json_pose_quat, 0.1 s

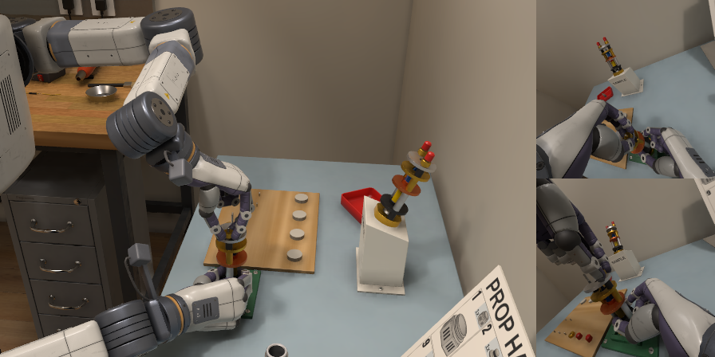R 539 -107 864, 5 93 -36, 99 -1 12, 7, tips 22 31 124, 17 63 125, 6 43 72, -10 40 64, -21 39 58. L 538 -121 963, 3 1 -100, -85 -52 -3, 6, tips 15 -36 124, 24 -56 125, 6 -57 125, -10 -40 64, -21 -39 57. Base. Camera 677 -841 1475, -9 86 -50, 99 11 1
{"right": {"position": [0.539, -0.107, 0.864], "rotation": [0.363, -0.561, -0.603, -0.436], "gripper": 0.007, "thumb": [0.022, 0.031, 0.124], "index": [0.017, 0.063, 0.125], "middle": [0.006, 0.043, 0.072], "ring": [-0.010, 0.040, 0.064], "little": [-0.021, 0.039, 0.058]}, "left": {"position": [0.538, -0.121, 0.963], "rotation": [0.011, -0.871, 0.490, -0.009], "gripper": 0.006, "thumb": [0.015, -0.036, 0.124], "index": [0.024, -0.056, 0.125], "middle": [0.006, -0.057, 0.125], "ring": [-0.010, -0.040, 0.064], "little": [-0.021, -0.039, 0.057]}, "base": [0.000, 0.000, 0.000]}

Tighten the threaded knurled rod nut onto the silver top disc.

{"right": {"position": [0.539, -0.106, 0.851], "rotation": [0.364, -0.566, -0.604, -0.426], "gripper": 0.008, "thumb": [0.015, 0.030, 0.124], "index": [0.015, 0.063, 0.125]}, "left": {"position": [0.541, -0.119, 0.962], "rotation": [0.008, -0.770, 0.638, -0.006], "gripper": 0.000, "thumb": [0.016, -0.044, 0.121], "index": [0.023, -0.051, 0.124], "middle": [0.006, -0.052, 0.124], "ring": [-0.010, -0.040, 0.061], "little": [-0.021, -0.039, 0.055]}}
